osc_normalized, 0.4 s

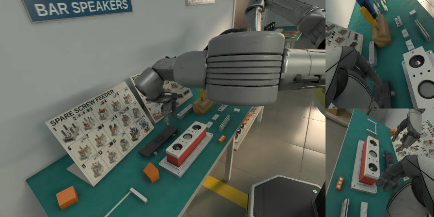R 455 -38 209, 0 0 -100, 56 83 0, 70, tips 11 7 134, 26 94 135, 7 94 135, -11 44 72. L 642 222 163, -1 0 -100, -6 100 0, 29, tips 13 -19 134, 16 -82 136, 7 -47 80, -11 -43 72. Base. Camera 354 772 565, 44 -75 -49, -89 -45 -11

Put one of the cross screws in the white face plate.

[0.000, -0.002, 0.000, 0.000, 0.000, 0.000, -0.36, 0.000, 0.000, 0.000, 0.000, 0.000, 0.000, 0.000, 0.000, 0.000, 0.000, 0.000, 0.000, 0.159, -0.566, -0.091, 0.001, 0.002, -0.052, 0.79, 0.011, -0.058, 0.000, 0.001, 0.053, 0.001, 0.000, 0.000, 0.000, 0.000, 0.000, 0.000, 0.000, 0.000, 0.000]
